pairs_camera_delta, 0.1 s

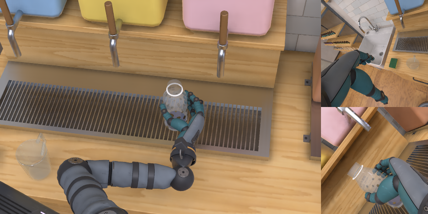R 39 -13 1393, -51 -67 53, 86 -44 27, 58, tips 15 12 124, 21 84 125, 4 84 125, -12 84 122, -27 87 109. L -404 31 995, 6 59 80, 57 64 -51, 96, tips 15 12 123, 21 -106 124, 4 -106 125, -13 -107 122, -28 -104 102. Camera 1257, -5 -59 -80

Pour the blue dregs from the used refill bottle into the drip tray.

R: position x=+2 y=-13 z=+10 rotation rx=+0.0 ry=+0.4 rz=+0.5 grip=-15 thumb thumb_x=+0 thumb_y=+17 thumb_z=-2 index index_x=+0 index_y=-9 index_z=-1 middle middle_x=+0 middle_y=-4 middle_z=-1 ring ring_x=+0 ring_y=-2 ring_z=+0 little little_x=+0 little_y=+0 little_z=+0 | L: position x=+0 y=+0 z=+0 rotation rx=+0.1 ry=+0.0 rz=+0.0
